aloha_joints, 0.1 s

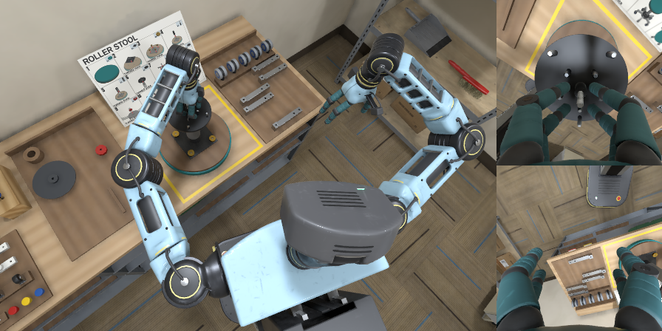R joints 114 71 -83 114 -69 114 136, 379 -304 1183, 0 0 -100, -3 100 0, 105, tips 19 -60 132, 19 61 132, -19 61 132, -19 -61 132. L joints 89 16 -76 58 -98 102 8, 583 113 1051, -2 1 -100, 84 -54 -3, 26, tips 18 21 131, 19 -21 131, -19 -21 131, -19 21 131. Torso joints 732. Base. Camera 72 162 1861, 31 -19 -93, -32 -94 9
[1.549, 0.284, -1.333, 1.015, -1.710, 1.779, 0.145, 0.23, 0.018, 0.021, 0.131, 0.019, -0.021, 0.131, -0.019, -0.021, 0.131, -0.019, 0.021, 0.131, 1.996, 1.247, -1.440, 1.987, -1.204, 1.993, 2.371, 0.94, 0.019, -0.060, 0.132, 0.019, 0.061, 0.132, -0.019, 0.061, 0.132, -0.019, -0.061, 0.132, 0.732, 0.000, 0.000, 0.000]

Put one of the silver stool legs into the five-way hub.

[1.593, 0.272, -1.318, 0.993, -1.694, 1.823, 0.139, 0.24, 0.018, 0.021, 0.131, 0.019, -0.021, 0.130, -0.019, -0.021, 0.130, -0.019, 0.020, 0.130, 1.901, 1.235, -1.476, 1.970, -1.299, 1.899, 2.099, 0.78, 0.019, -0.050, 0.131, 0.019, 0.051, 0.131, -0.019, 0.051, 0.131, -0.019, -0.051, 0.131, 0.732, 0.000, 0.000, 0.000]
